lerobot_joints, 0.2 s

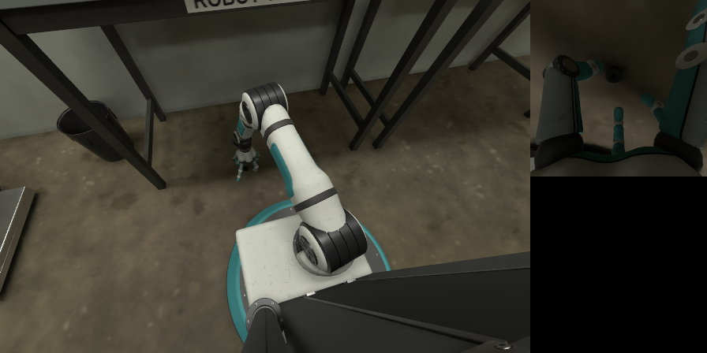R joints -11 67 85 -1 27 122, 616 106 55, 1 0 -100, -34 -94 0, 80, tips 0 -48 147, 112 -36 130, 28 39 146, -28 39 146, -110 -35 132. Torso joints 79. Base. Head -15 61. Camera 5 170 1007, 47 -13 -87, -26 -97 0
{"j1.pos": -11.0, "j2.pos": 67.1, "j3.pos": 84.9, "j4.pos": -0.6, "j5.pos": 27.5, "j6.pos": 121.6, "grip.pos": 51, "thumb_x.pos": 0.0, "thumb_y.pos": -48.3, "thumb_z.pos": 146.6, "index_x.pos": 112.4, "index_y.pos": -36.1, "index_z.pos": 129.6, "middle_x.pos": 28.4, "middle_y.pos": 39.1, "middle_z.pos": 146.4, "ring_x.pos": -28.1, "ring_y.pos": 38.9, "ring_z.pos": 146.4, "little_x.pos": -109.6, "little_y.pos": -35.5, "little_z.pos": 132.2, "t1.pos": 78.9, "forward.pos": 0.0, "left.pos": 0.0, "turn_left.pos": 0.0, "pan.pos": -15.0, "tilt.pos": 60.9}

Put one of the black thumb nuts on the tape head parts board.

{"j1.pos": -11.9, "j2.pos": 67.1, "j3.pos": 84.0, "j4.pos": -0.5, "j5.pos": 28.5, "j6.pos": 122.4, "grip.pos": 51, "thumb_x.pos": 0.0, "thumb_y.pos": -48.4, "thumb_z.pos": 146.5, "index_x.pos": 112.6, "index_y.pos": -36.1, "index_z.pos": 129.3, "middle_x.pos": 28.3, "middle_y.pos": 39.5, "middle_z.pos": 146.4, "ring_x.pos": -28.5, "ring_y.pos": 38.7, "ring_z.pos": 147.1, "little_x.pos": -113.1, "little_y.pos": -36.6, "little_z.pos": 128.6, "t1.pos": 78.9, "forward.pos": 0.0, "left.pos": 0.0, "turn_left.pos": 0.0, "pan.pos": -15.0, "tilt.pos": 60.9}
